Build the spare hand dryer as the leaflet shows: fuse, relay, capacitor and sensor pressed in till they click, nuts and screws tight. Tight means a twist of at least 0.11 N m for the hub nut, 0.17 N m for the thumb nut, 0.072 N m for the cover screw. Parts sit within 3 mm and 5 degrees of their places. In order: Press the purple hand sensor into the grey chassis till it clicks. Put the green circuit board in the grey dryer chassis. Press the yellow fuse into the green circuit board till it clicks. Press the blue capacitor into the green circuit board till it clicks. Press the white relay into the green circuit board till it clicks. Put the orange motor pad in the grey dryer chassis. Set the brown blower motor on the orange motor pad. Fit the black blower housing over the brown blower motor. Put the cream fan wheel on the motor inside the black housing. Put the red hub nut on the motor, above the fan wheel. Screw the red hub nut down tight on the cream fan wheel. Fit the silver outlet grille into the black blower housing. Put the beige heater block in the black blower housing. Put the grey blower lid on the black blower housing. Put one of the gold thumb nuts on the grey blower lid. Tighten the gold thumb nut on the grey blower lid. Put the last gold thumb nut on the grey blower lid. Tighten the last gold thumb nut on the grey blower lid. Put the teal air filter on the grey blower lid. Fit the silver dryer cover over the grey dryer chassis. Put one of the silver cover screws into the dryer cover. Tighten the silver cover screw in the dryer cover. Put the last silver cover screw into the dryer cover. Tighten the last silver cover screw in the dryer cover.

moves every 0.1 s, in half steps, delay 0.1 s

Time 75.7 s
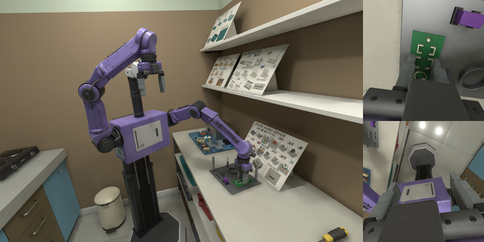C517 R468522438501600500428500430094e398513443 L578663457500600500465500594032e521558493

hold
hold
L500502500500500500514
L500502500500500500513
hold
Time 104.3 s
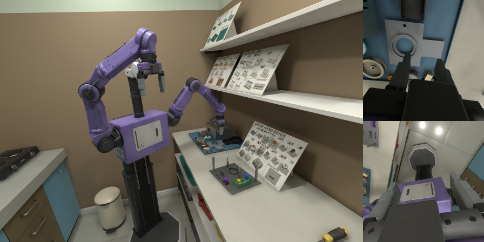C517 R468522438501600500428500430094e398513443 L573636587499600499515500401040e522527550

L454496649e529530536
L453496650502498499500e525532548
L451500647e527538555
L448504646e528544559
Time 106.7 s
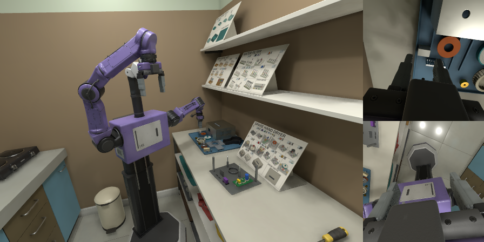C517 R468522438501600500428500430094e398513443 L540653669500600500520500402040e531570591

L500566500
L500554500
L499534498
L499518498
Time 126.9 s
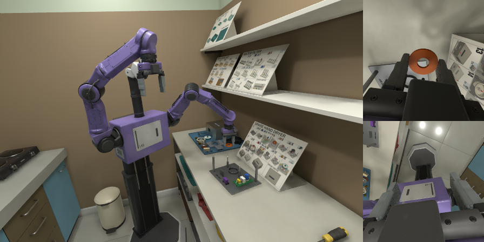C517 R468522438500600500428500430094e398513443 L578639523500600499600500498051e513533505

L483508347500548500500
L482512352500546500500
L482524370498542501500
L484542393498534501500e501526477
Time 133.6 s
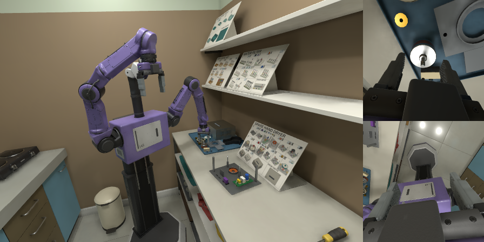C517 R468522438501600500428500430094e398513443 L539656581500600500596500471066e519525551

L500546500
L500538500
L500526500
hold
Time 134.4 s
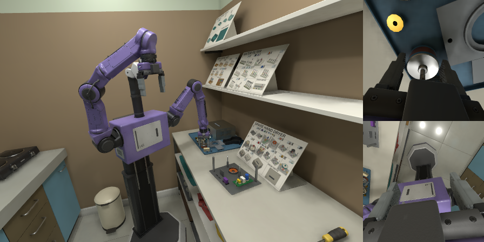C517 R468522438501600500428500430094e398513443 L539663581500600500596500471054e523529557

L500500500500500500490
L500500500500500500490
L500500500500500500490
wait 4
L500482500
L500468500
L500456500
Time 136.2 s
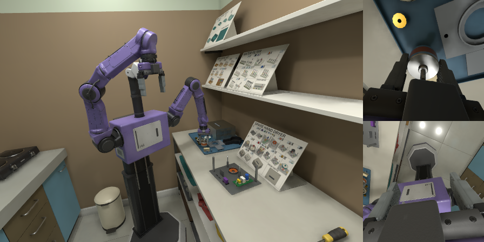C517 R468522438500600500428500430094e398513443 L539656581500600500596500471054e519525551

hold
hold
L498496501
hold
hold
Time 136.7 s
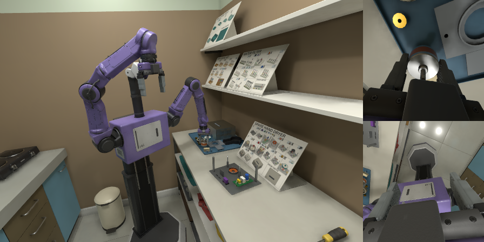C517 R468522438500600500428500430094e398513443 L539656581500600500596500471054e519525551

hold
L504478485500502500500
L509460469500504500500
L523450436500508500500
L532450408500510500500
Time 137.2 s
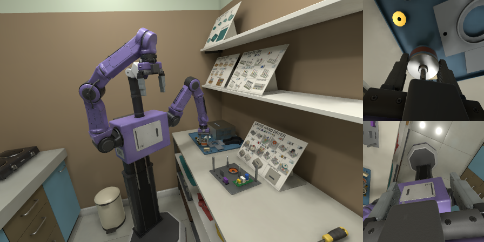C517 R468522438500600500428500430094e398513443 L540653579500600500596500470054e517523545

L542456381500514500500
L547460367500516500500
L550464360500518500500
L550464358500518500500
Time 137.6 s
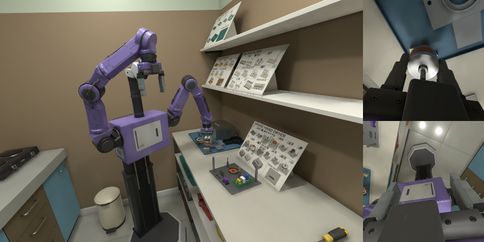C517 R468522438500600500428500430094e398513443 L546646561500600501593500464054e511521529

L552464357499516498500e456508408
L551464355499516498500e458512417
L551464355497518500500e462516426
L551466355498518501500e466518436
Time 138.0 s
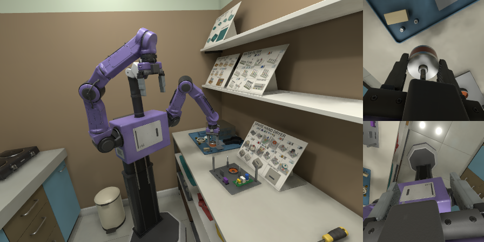C517 R468522438500600500428500430094e398513443 L554641540500600501590500456054e504522515

L552466357498518501500
L553466355500518500500
L552472354499518498500
L552478354499518498500
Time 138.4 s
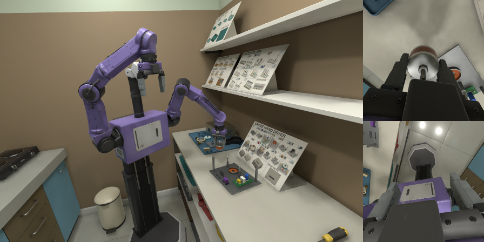C517 R468522438500600500428500430094e398513443 L563636515499600501584501446054e500526506

L552488357499516498500
L550498365497516500500e530532476
L543520385497514500500e538536477
L535542408497510500500e544542478
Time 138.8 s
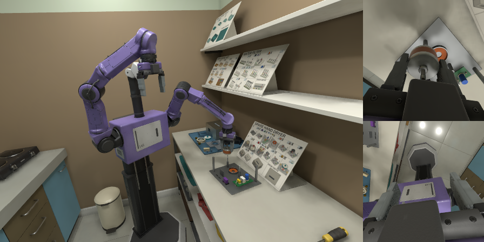C517 R468522438501600500428500430094e398513443 L570635497499600501580501440054e503531501

L523574439499506498500
L515594462499504498500
L508592480
L506572491
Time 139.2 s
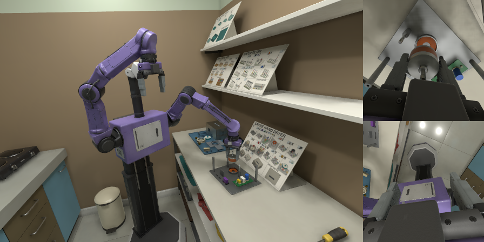C517 R468522438501600500428500430094e398513443 L573647487499600501577501437054e510539497

L505542496
L502520499
hold
hold
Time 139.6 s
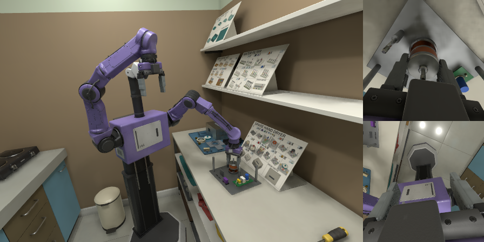C517 R468522438500600500428500430094e398513443 L574654486500600501577501436054e513542496

hold
hold
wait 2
L500508503
L500518503
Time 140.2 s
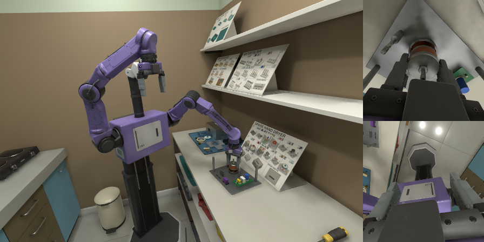C517 R468522438500600500428500430094e398513443 L574655486500600501577500437054e513543496

L500526503
L500526500
L500524500
L500520500
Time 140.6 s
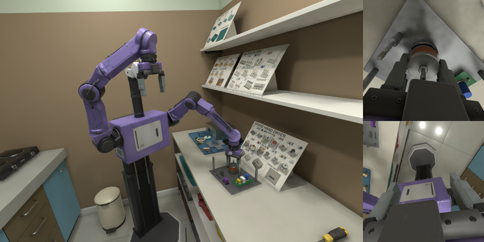C517 R468522438500600500428500430094e398513443 L574659486500600501577501437054e515545496

L498512501
hold
hold
hold
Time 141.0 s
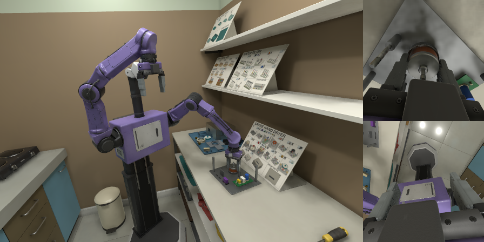C517 R468522438501600500428500430094e398513443 L574661486500600500577500437054e516546496

L498502501500500500514
L498502501500500500513
hold
hold
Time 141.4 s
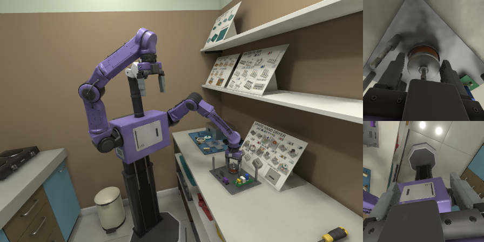C517 R468522438501600500428500430094e398513443 L574661487500600500577500437067e516546496

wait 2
L499474498
L500446500
L501410502
L500388507500502500500
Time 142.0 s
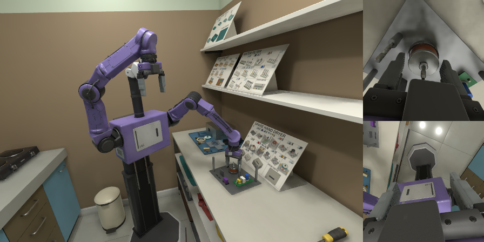C517 R468522438500600500428500430094e398513443 L574655486500600500577500437067e514542497

L505392524500504500500
L510410545501508502500
L519442578501514502500e498464538
L527470609501518502504
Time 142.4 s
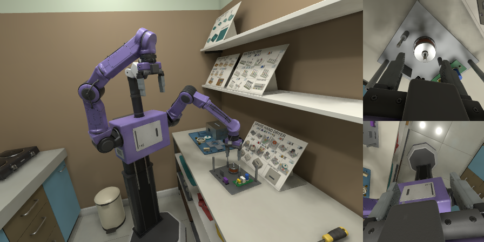C517 R468522438501600500428500430094e398513443 L576639494500600500574500433069e509534502

L532492630500522500500
L533506641500524500500
L534512646500524500500
L533516649500524500500
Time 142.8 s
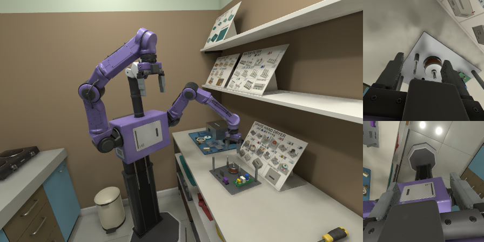C517 R468522438501600500428500430094e398513443 L580640512500600500566500425071e515531512

L533516649502524499500
L533516649502526499503
L533516649502526499500
L533516649500526500497
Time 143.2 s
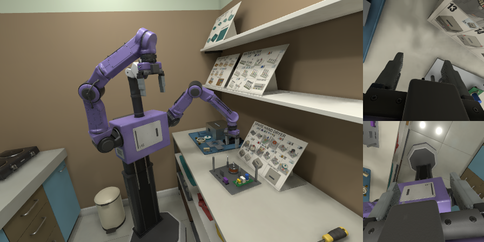C517 R468522438501600500428500430094e398513443 L586642535500600500556500417074e524531525

L533518649500524500500
L535516647502524499500
L533518649502524499500e539532585
L533518649502524499500
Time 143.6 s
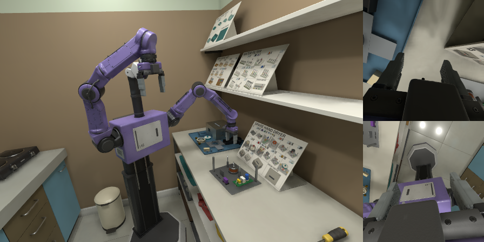C517 R468522438501600500428500430094e398513443 L591645557500600500544499410069e530534539

L533518649503526500500
L535516647500526500500
L533516641500524500500
L530514631500522500500
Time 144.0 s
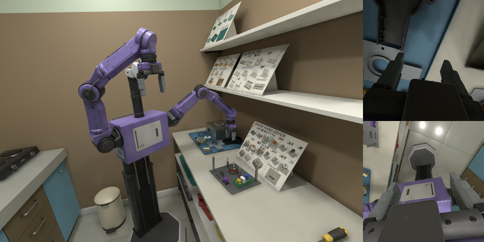C517 R468522438501600500428500430094e398513443 L597648583500600499530499405069e535541554

L523512607502518499500
L517508579
L511504546502508499500
hold
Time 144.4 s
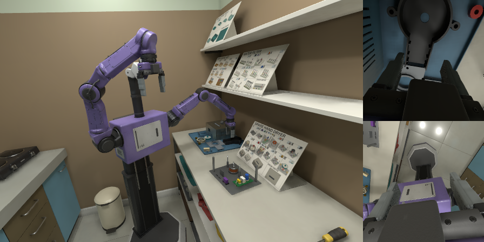C517 R468522438501600500428500430094e398513443 L599649594500600499524500403069e537548563

hold
L500500503
hold
hold
L498522501
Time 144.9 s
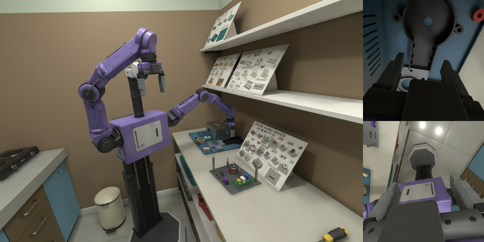C517 R468522438501600500428500430094e398513443 L600649596500600500523500403069e537548563

L497546500
L497566500
L500570500
L500564500
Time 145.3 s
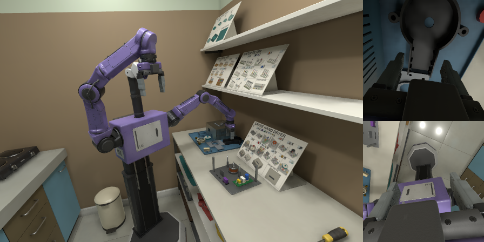C517 R468522438501600500428500430094e398513443 L599657596500600500523500403069e539553564

L500554500
L499536498
hold
hold
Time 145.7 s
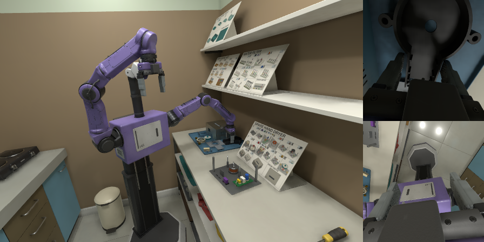C517 R468522438501600500428500430094e398513443 L600664596500600500523500403069e541557566

L500500500500498500460
L500500500500498500460
L500500500500498500460
L500500500500500500490
L500500500500500500490
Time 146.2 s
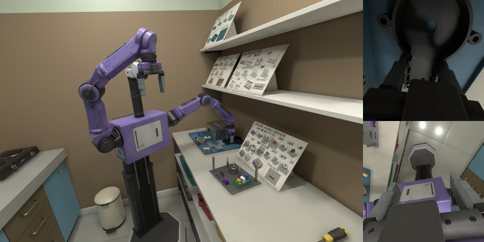C517 R468522438501600500428500430094e398513443 L600664596500600500524500403057e541557566

L500500500500500500490
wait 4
L500484500
L498468501
L500458500
L499460498
L497472500
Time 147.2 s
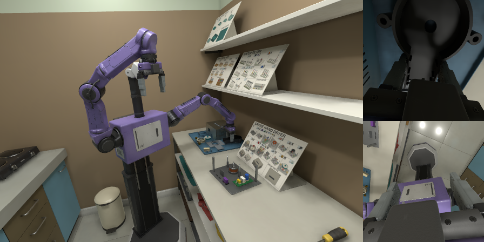C517 R468522438500600500428500430094e398513443 L600659596500600500524500403057e540554565

hold
hold
hold
hold
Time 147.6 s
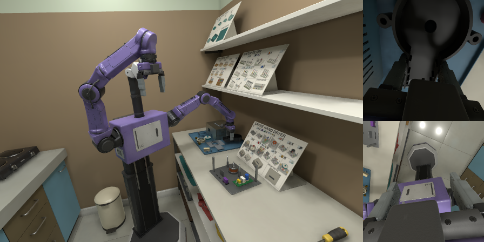C517 R468522438500600500428500430094e398513443 L600658596500600500524500403057e539553565

hold
L491484477
L482470451
L472450417502498499500
L464434393
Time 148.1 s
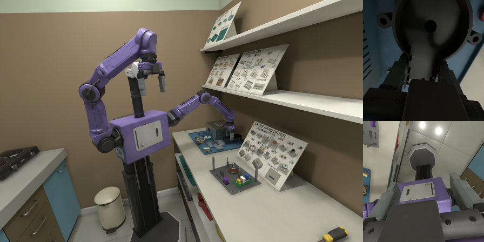C517 R468522438500600500428500430094e398513443 L598655592500600500524500403057e538548561

L457426378500496500500
L454422371
L452422369498496501500
L452424369498496501500
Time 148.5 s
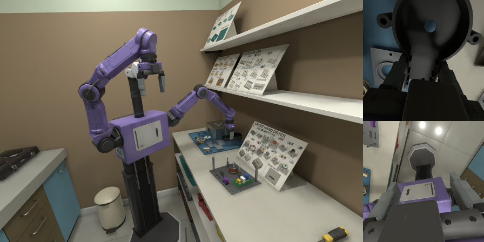C517 R468522438500600500428500430094e398513443 L592644574501600501525500403057e530534548

L451428367498496501500
L449438361498496501500
L449454357500496503500
L446470354500496503500
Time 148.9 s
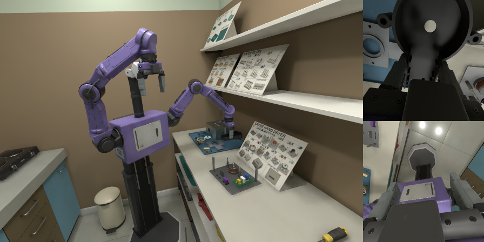C517 R468522438500600500428500430094e398513443 L585634554501600500528500404057e520525536

L447486351500496503500
L446496349498496501500
L447500348500496500500e446494418
L444502348500496500500e447500420
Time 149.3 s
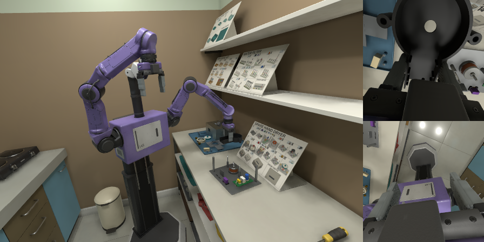C517 R468522438500600500428500430094e398513443 L577631531500600500530500405057e511523524

L444502348500496500500e447504423
L444504348498496501500e448508429
L444504348498496501500
L447504351498496501500
